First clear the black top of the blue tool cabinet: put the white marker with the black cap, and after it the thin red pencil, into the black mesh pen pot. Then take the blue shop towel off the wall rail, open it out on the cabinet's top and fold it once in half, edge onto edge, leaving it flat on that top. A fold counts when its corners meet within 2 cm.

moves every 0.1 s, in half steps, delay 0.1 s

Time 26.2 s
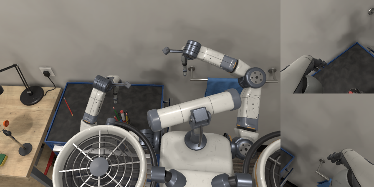C553 R534712448500600500511500599096t515488623i521606624m504606625r487607622l472604602e592686399 L450733427501600499489500401096t515512623i521394624m504394625r487393622l472396602e420732364

hold
Lm500502500
Li498500500m500519499r500511501l500502501
Li496500500m500544485r500542494l502524507
Li495500500m502556462r502564467l506554496
Li496500500m502543456r503553448l507562468
Lm502519467r502525453l504539454
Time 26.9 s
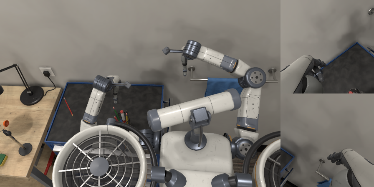C553 R534712448500600500511500599096t515488623i521606624m504606625r487607622l472604602e592686399 L450733427501600499489500401074t515512623i516395624m505452592r489456593l477448599e420732364

Lr501504475l501512464
Lm500501493l501500485
Lm500500496r500500497l501500497
R500504500 L500506500l501501497
R500518500e500518500 L500518500l500499497e500518500
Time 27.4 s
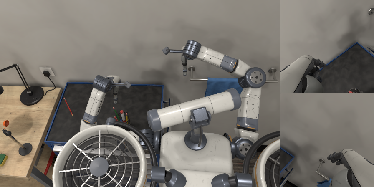C553 R534713448500600500511500599096t515488623i521606624m504606625r487607622l472604602e592686399 L450733427501600500489500401072t515512623i515395624m506456575r490460567l479461562e420732364

R500534500e500536500 L500534500l500500498e500532500
R500548500e501546501 L500546500l500500499e500546500
R500552500e503546503 L500550500e503552500
R500544500e503540500 L500544500e500544500
R500540500e500538500 L500540500e500540500
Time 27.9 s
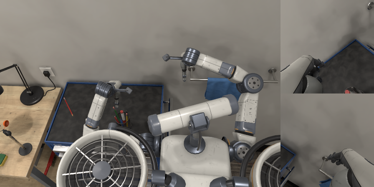C553 R534725448501600500511500599096t515488623i521606624m504606625r487607622l472604602e593697399 L450745427501600499489500401072t515512623i515395624m506456575r490460566l478461560e421744364

R500536500e500538500 L500538500e500538500
R500536500e500538500 L500538500e500538500
R500534500e499536499 L500534500e500534500
R500524500e496532496 L500524500e497522500
hold
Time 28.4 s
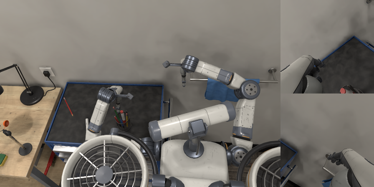C553 R534734448500600500511500599096t515488623i521606624m504606625r487607622l472604602e592707399 L450754427501600499489499401072t515512623i515395624m506456575r490460566l478461560e420753364

hold
hold
hold
hold
L479514507487508501500t500492501i500513501
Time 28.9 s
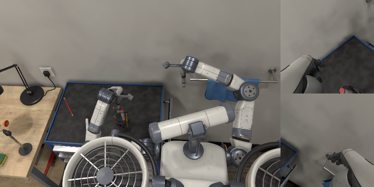C553 R534734448501600500511500599096t515488623i521606624m504606625r487607622l472604602e592707399 L450754427501600499489500401072t515512623i515395624m506456575r490460566l478461560e420753364

L457530513474514502500t500488501i500517499
L437542521466520502500t500488501i500515496
L424550528463526502500t500489498i500514485
L413556530466532499500t500489492i501512485
L407560527470534495500t500486484i501510488
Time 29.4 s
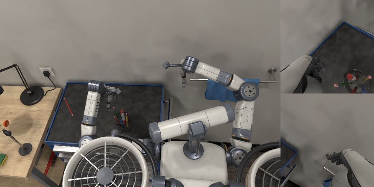C553 R534734448500600500511500599096t515488623i521606624m504606625r487607622l472604602e592707399 L433765432496595470469470410041t515494622i516421612m506456575r490460566l478461560e420739365

L405562519479536492500t500490484i500503495
L404562506488540490500t501489489i500502499
L410562486497544489500t499499499i500503499m500500499l500500499
L416560467507546487500t500493501i502510497m500500497r500499498l501500498
L429558446516548488500t500498499i500502500m500500499r500499500l501500499
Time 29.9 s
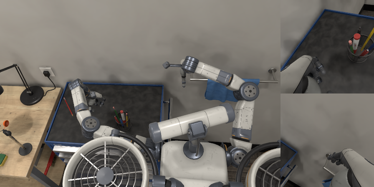C553 R534734449501600500511500599096t515488623i521606624m504606625r487607622l472604602e592707399 L408782431492593463435467431025t515482609i517428607m506456574r490460566l478461559e424729376

L440556431522548488500t501490495i501506498m500500498r500500498l501500498
L451550422527550488500t502486494i502509497m500500497r500500497l500500497
L464544424534548490500t501501500i500498501m500500501r500500501l500500501
L476540437537544492500r500500502
L484538446536542494500i498492503r500500502l500500502
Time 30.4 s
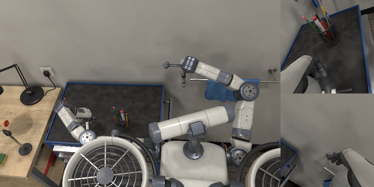C553 R534734448500600500511500599096t515488623i521606624m504606625r487607622l472604602e592707399 L396795413493600494409491460016t517475606i518431607m506456573r490460565l479461559e419747363

L490528460530536497500r500500501l500500501
L495520472526528498500m500500501
L498510486514516498500
hold
hold
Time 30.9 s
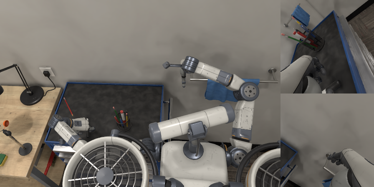C553 R534734448500600500511500599096t515488623i521606624m504606625r487607622l472604602e592707399 L394800408498599514402501479021t517479607i517428608m506456574r490460566l479461560e420755359

hold
L498512504
L498526507e501494504
L497534508e501496510
L497536508e503496511
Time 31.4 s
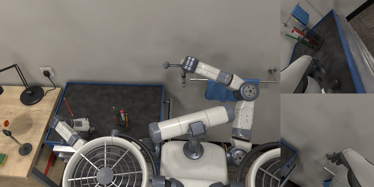C553 R534734448501600500511500599096t515488623i521606624m504606625r487607622l472604602e592707399 L394806409498599513402500479021t517479607i517428608m506456574r490460566l479461560e420754360

L496532507
L496528504
L497522503501500501500
L500518500
L500510500
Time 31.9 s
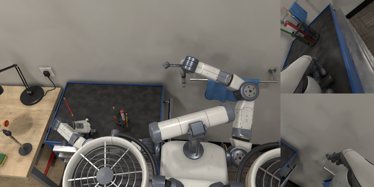C553 R534734448501600500511500599096t515488623i521606624m504606625r487607622l472604602e592707399 L394812410497599514402500480021t517479607i517428607m506456574r490460566l479461560e420755363

hold
hold
L500504500t500495500i500504501
L500506500
Li500504501
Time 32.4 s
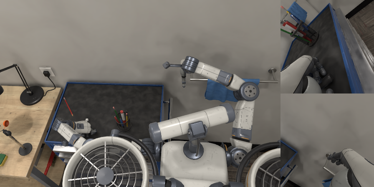C553 R534734448500600500511500599096t515488623i521606624m504606625r487607622l472604602e592707399 L394812410497599514402500480017t517475607i517430607m506456574r490460566l479461560e420755363

Lt500497500i500504501
Li500504501
Li500504501
Lt500498500i500504501
Lt500497500i500504501
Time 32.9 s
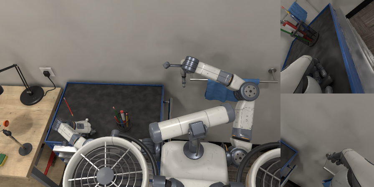C553 R534734448500600500511500599096t515488623i521606624m504606625r487607622l472604602e592707399 L394812410497599514402500480012t517472607i518435607m506456574r490460566l479461560e420755363

Li500504501
Lt501497500i501504501
Lt500497500i500502501
Lt500498498i500503499m500500499r500500499l500500499
Lt501495497i501506497m500500497r500500497l501500497
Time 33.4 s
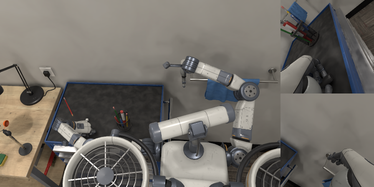C553 R534734448500600500511500599096t515488623i521606624m504606625r487607622l472604602e592707399 L394812410497599514402500480007t517469607i518437607m506456574r490460566l478461560e420755363

Lt501492495i502510495
Lm500500497r500500497
Lt501491496i502509497m500500497r500500497l501500497
L499504499t501491497m500500497
Li501509497m500500497r500500497
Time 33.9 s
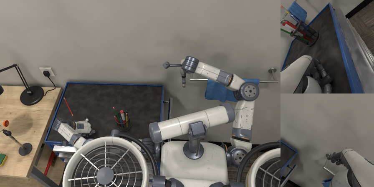C553 R534734448500600500511500599096t515488623i521606624m504606625r487607622l472604602e592707399 L394812410497599514402500480003t518467605i519440606m506456568r490460561l479461555e420755363

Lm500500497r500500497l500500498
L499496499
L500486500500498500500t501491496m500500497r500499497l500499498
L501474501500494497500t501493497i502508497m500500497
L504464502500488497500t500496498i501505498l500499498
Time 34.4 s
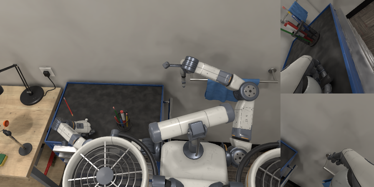C553 R534734448501600500511500599096t515488623i521606624m504606625r487607622l472604602e592707399 L394808410498599514403501476004t518467606i519440607m506456564r490459558l479460552e420754362

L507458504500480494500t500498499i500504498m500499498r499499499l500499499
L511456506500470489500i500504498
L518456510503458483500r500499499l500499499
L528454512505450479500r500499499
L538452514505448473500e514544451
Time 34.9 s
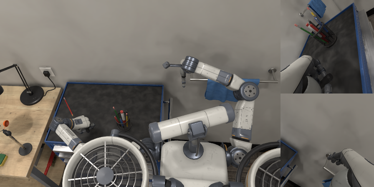C553 R534734448500600500511500599096t515488623i521606624m504606625r487607622l472604602e592707399 L398797412505599516415512448005t518467606i518439608m506455563r490458556l478459551e421761353

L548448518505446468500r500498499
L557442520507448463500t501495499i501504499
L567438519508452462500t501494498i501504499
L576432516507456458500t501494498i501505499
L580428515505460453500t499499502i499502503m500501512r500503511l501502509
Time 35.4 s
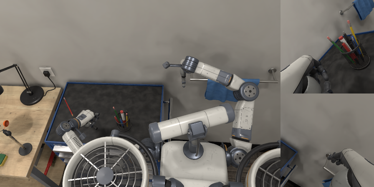C553 R534734448501600500511500599096t515488623i521606624m504606625r487607622l472604602e592707399 L415781417527592527455537418000t519460604i520447605m506455563r490457556l478459551e427774341

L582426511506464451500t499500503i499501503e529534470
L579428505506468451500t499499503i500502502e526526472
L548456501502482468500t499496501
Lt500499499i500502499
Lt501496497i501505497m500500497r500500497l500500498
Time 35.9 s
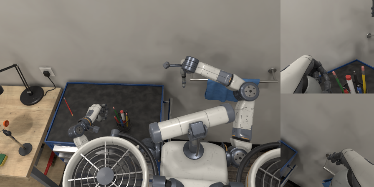C553 R534734448501600500511500599096t515488623i521606624m504606625r487607622l472604602e592707399 L431766419547580538488548413000t517460607i519448608m506456574r490460566l479461559e432779336

L500500500500500500500t501498498i501504498
Lm500500497l500500497
L493510501498502507500t500499499i500501499l500500499
L480530502495508521500t500506501i499492500m500500501r500500501l500500501
L467548503492512535500t499514501i498482500m500500503r500500502
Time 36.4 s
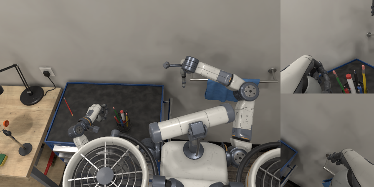C553 R534734448500600500511500599096t515488623i521606624m504606625r487607622l472604602e592707399 L429769419542584535483546413000t518461606i519447608m506456571r490460564l479461557e432778337

L459558503490516545500t498518501i497481500m500500502l500500502
L449570504489520549500t499512500i498486500m500500502r500500502
L442574503489520552500t500508501l500500501
L439576503487520553500t501503499
L443570501487520551500t500502499e487478504
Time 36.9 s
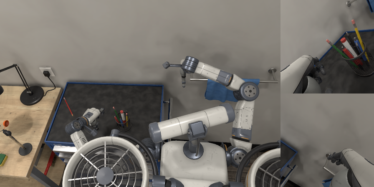C553 R534734448501600500511500599096t515488623i521606624m504606625r487607622l472604602e592707399 L414788420506597523452523416021t517478607i517428608m506456574r490460566l478461559e428774339

L449564502489520546500
L459554500491518539500
L475536499494512528500
L490514501498506513500
hold
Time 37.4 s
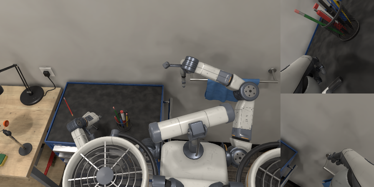C553 R534734448501600500511500599096t515488623i521606624m504606625r487607622l472604602e592707399 L404800420479596517437500423022t516479606i517428608m506456574r490460566l478461559e426771340

L500500500
hold
L499506501
L497518506500498500500
L496528507
L493534507
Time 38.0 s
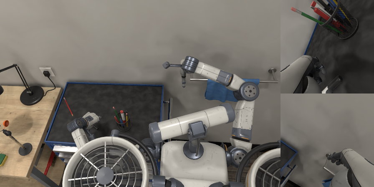C553 R534734448500600500511500599096t515488623i521606624m504606625r487607622l472604602e592707399 L403803421479596517437500422022t516479606i517428608m506456574r490460566l478461559e427772340

L494534506
L497532506
L498528504500498500500
L499522501
L500514500
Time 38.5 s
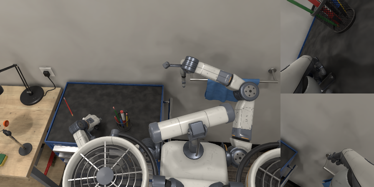C553 R534734448501600500511500599096t515488623i521606624m504606625r487607622l472604602e592707399 L402811422479596517438500422022t516479606i517428608m506456574r490460566l478461559e428774341

hold
hold
Lt501495500i500504501
L500506497
hold
Li500504501
